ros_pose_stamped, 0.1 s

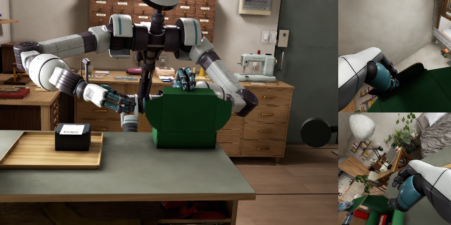R 802 -259 1044, 6 96 -26, 99 -9 -10, 38, tips 21 28 154, 29 87 154, 6 87 154. L 780 -30 1088, 95 -9 -29, -29 3 -96, 0, tips 22 -50 152, 31 -66 155, 5 -67 154. Base. Camera 2173 -511 1361, -93 28 -24, 27 96 6
right_pose: {position: {x: 0.8024, y: -0.2589, z: 1.0439}, orientation: {x: -0.606, y: -0.513, z: -0.422, w: 0.437}}
right_gripper: {position: 0.0384}
right_thumb: {thumb_x: 0.0213, thumb_y: 0.0284, thumb_z: 0.1537}
right_index: {index_x: 0.0295, index_y: 0.0868, index_z: 0.1544}
right_middle: {middle_x: 0.0057, middle_y: 0.0874, middle_z: 0.1542}
left_pose: {position: {x: 0.7797, y: -0.0299, z: 1.0880}, orientation: {x: -0.540, y: 0.594, z: -0.442, w: 0.401}}
left_gripper: {position: 0.0000}
left_thumb: {thumb_x: 0.0216, thumb_y: -0.0496, thumb_z: 0.1525}
left_index: {index_x: 0.0314, index_y: -0.0662, index_z: 0.1551}
left_middle: {middle_x: 0.0048, middle_y: -0.0672, middle_z: 0.1538}
base: {forward: 0.0000, left: 0.0000, turn_left: 0.000}

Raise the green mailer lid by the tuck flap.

right_pose: {position: {x: 0.8033, y: -0.2595, z: 1.0431}, orientation: {x: -0.607, y: -0.513, z: -0.422, w: 0.437}}
right_thumb: {thumb_x: 0.0213, thumb_y: 0.0280, thumb_z: 0.1537}
right_index: {index_x: 0.0294, index_y: 0.0869, index_z: 0.1543}
right_middle: {middle_x: 0.0058, middle_y: 0.0875, middle_z: 0.1542}
left_pose: {position: {x: 0.7796, y: -0.0320, z: 1.0797}, orientation: {x: -0.542, y: 0.597, z: -0.436, w: 0.399}}
left_thumb: {thumb_x: 0.0246, thumb_y: -0.0746, thumb_z: 0.1425}
left_index: {index_x: 0.0284, index_y: -0.0462, index_z: 0.1461}
left_middle: {middle_x: 0.0058, middle_y: -0.0582, middle_z: 0.1498}
base: {forward: 0.0001, left: -0.0001, turn_left: 0.000}
